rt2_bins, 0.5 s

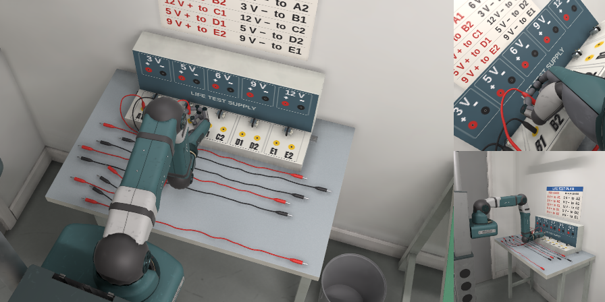R 673 127 104, 70 71 4, 71 -70 1, 0, tips 18 36 106, 19 56 108, 7 45 62. Base. Camera -316 -374 1517, 52 20 -83, 36 -93 0

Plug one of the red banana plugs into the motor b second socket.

0 129 129 119 129 127 128 255 127 120 133 126 134 133 128 128 128 128 128 128
